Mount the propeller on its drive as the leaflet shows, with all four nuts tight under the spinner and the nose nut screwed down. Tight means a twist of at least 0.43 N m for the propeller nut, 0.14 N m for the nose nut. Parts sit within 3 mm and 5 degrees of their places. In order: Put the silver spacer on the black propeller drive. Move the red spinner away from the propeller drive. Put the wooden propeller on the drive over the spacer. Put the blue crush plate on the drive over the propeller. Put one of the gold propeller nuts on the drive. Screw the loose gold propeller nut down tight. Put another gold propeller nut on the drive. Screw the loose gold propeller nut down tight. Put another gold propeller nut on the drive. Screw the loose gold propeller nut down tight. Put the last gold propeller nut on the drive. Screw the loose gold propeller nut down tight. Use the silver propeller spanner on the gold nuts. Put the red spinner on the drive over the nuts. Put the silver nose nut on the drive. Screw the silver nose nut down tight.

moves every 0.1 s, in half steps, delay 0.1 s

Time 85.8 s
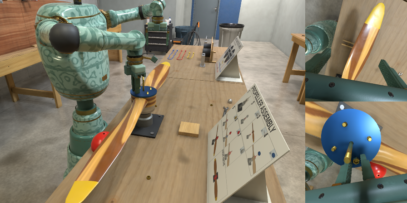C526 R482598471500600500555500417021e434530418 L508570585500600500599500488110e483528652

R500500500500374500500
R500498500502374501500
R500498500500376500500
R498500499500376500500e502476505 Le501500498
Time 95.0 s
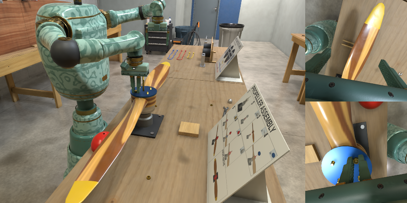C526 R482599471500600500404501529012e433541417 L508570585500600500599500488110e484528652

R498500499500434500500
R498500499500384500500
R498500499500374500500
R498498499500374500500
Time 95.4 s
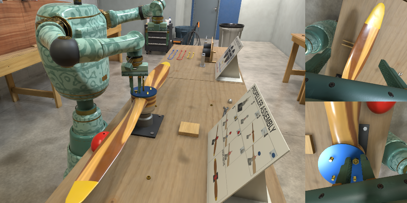C526 R482599471501600500401501487021e433541417 L508570585500600500599500488110e484528652

R498498499500374500500e502470501
R499498502500374500500
R500496500500374500500
R500498500500374500500
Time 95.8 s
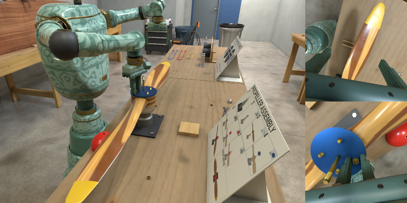C526 R482599471500600500449500414021e433535417 L508570585500600500599500488110e484528652

R500498500500374500500
R499498502500376500500
R500498500500376500500
R498500499500374500500
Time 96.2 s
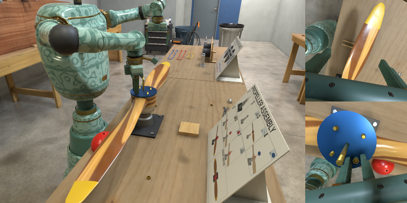C526 R482598471500600500536500407021e434531418 L508570585500600500599500488110e484528652

R498500499500376500500
R497498501500374500500
R499498502500376500500e502476504
R500498500501376498500
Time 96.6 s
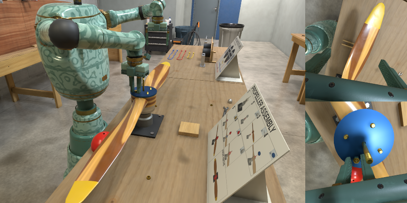C526 R482598471500600500598500480021e434526419 L508570585500600500599500488110e484528652

R498498499500374500500
R498500499500376500500
R499500502500376500500
R501500503500376500500
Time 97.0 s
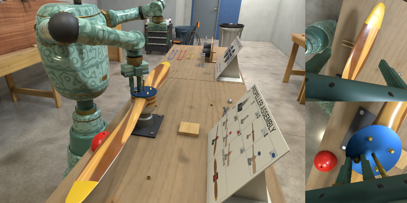C526 R482599471500600500577500564021e434523420 L508570585500600500599500488110e484528652

R499498502500374500500
R500498500500376500500
R500498500500384500500
R500498500498426499500
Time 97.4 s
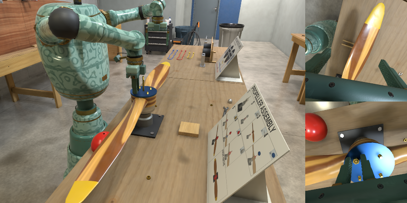C526 R482598471500600501509499600021e435520420 L508570585500600500599500488110e484528652

R500498500498470499500
hold
hold
hold
hold
